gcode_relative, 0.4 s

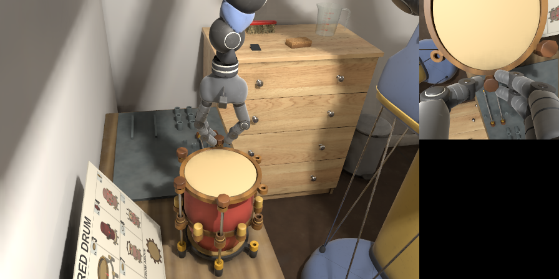R 695 -28 273, 1 0 -100, 95 -32 1, 18, tips 0 -20 175, 15 18 177, -15 22 178. Base. Camera 889 672 782, -19 -79 -58, -98 21 3

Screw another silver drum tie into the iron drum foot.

G91 G1 X2.3 Y0.5 Z-0.6 A0.1 B0.1 C-37.7 S2.0
M100 (thumb) 0.0 6.0 -2.5
M100 (index) 0.0 -4.4 -2.4
M100 (middle) 0.0 -4.6 -1.6
